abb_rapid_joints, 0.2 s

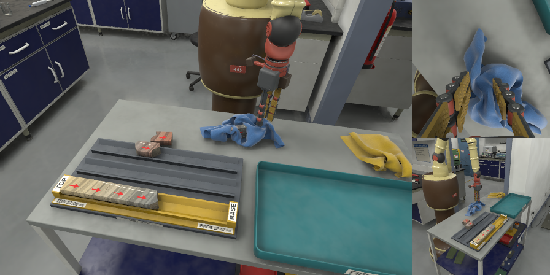R joints -15 23 41 107 0 8 -45, 429 106 86, 0 0 -100, 86 -50 0, 38. Torso joints 355. Base. Camera 1110 5 583, -74 -9 -67, -15 99 3
MoveAbsJ [-14.7,23.4,41.4,107.3,0.2,7.6,-45.3], vmax, fine, tool0;
g_MoveTo 37.6;
Set_torso [354.9];
Set_base [0.0,0.0,0.0];

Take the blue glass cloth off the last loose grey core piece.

MoveAbsJ [-14.7,23.4,41.4,107.3,0.3,7.6,-45.4], vmax, fine, tool0;
g_MoveTo 45.5;
Set_base [0.1,-0.1,0.0];
